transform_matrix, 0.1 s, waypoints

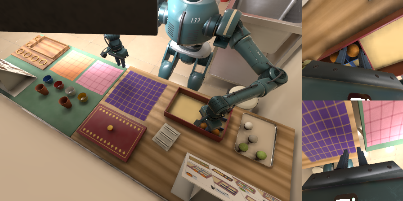R 382 -265 122, 0 0 -100, 0 -100 0, 26. L 474 318 43, 0 -1 -100, -67 -75 1, 35. Base. Camera 860 268 785, -44 -31 -85, -51 86 -5
right matrix: 1.000 -0.001 0.000 0.382 -0.001 -1.000 -0.001 -0.265 0.000 0.001 -1.000 0.122; gripper: 0.026
left matrix: 0.746 -0.666 -0.001 0.474 -0.666 -0.746 -0.006 0.318 0.003 0.005 -1.000 0.043; gripper: 0.035
base: 0.000 0.000 0.000

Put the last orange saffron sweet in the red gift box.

right matrix: 1.000 0.000 0.000 0.382 0.000 -1.000 0.000 -0.265 0.000 0.000 -1.000 0.121
left matrix: 0.754 -0.657 0.000 0.474 -0.657 -0.754 0.004 0.318 -0.003 -0.003 -1.000 0.041; gripper: 0.034
